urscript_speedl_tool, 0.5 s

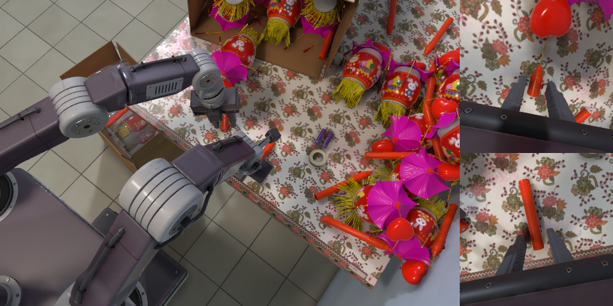R 87 969 322, 16 97 20, 80 -1 -61, 38. L 17 968 450, 21 98 -1, 98 -21 -2, 35. Camera 1742, 3 94 35, 100 -3 0

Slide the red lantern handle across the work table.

speedl(in_tool([0.000, 0.000, 0.013, 0.00, 0.00, 0.00]), a=5) # right
rq_move(228) # right
speedl(in_tool([-0.001, -0.001, 0.013, 0.01, 0.00, 0.00]), a=5) # left
rq_move(223) # left
